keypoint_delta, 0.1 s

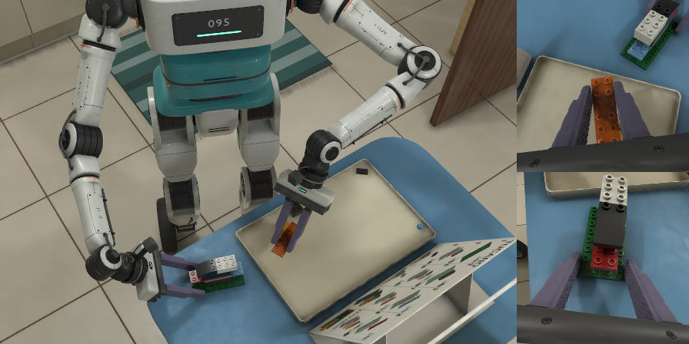R -113 1445 683, 71 68 18, 24 0 -97, 62. L 96 1367 747, -31 81 -50, -85 0 52, 31. Base. Camera 1462, 2 82 57, 100 -3 0

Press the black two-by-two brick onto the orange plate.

R500503501502500489497500508 L484495485509498500453498527
